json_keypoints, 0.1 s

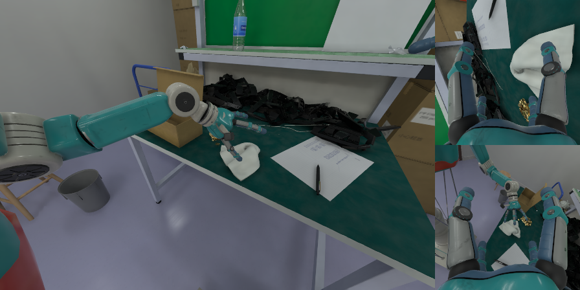R 445 -68 373, -22 91 -35, 93 9 -35, 126, tips 0 -73 123, 72 0 123, 0 72 123, -72 0 123. L 514 189 111, 61 -49 -62, -79 -28 -55, 126, tips 0 73 123, 73 0 123, 0 -73 123, -73 0 123. Camera 150 47 354, 68 44 -59, 54 -84 0
{"right": {"points": [470.7, -176.9, 415.4, 376.6, -74.0, 398.3, 513.0, -61.5, 347.3], "thumb": [0.0, -72.5, 123.2], "index": [72.4, 0.0, 123.3], "middle": [0.0, 72.4, 123.3], "ring": [-72.4, 0.0, 123.3]}, "left": {"points": [441.2, 248.2, 186.4, 456.8, 168.8, 71.5, 571.9, 210.1, 151.4], "thumb": [0.0, 73.0, 123.5], "index": [72.8, 0.0, 123.3], "middle": [0.0, -72.8, 123.3], "ring": [-72.9, 0.0, 123.3]}}

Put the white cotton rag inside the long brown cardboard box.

{"right": {"points": [470.8, -176.7, 415.3, 376.7, -73.8, 398.2, 513.1, -61.3, 347.3]}, "left": {"points": [441.7, 249.0, 186.4, 457.1, 169.7, 71.5, 572.2, 210.7, 151.5], "thumb": [0.0, 73.0, 123.0], "index": [72.7, 0.0, 123.4], "middle": [0.0, -72.7, 123.4], "ring": [-72.8, 0.0, 123.4]}}
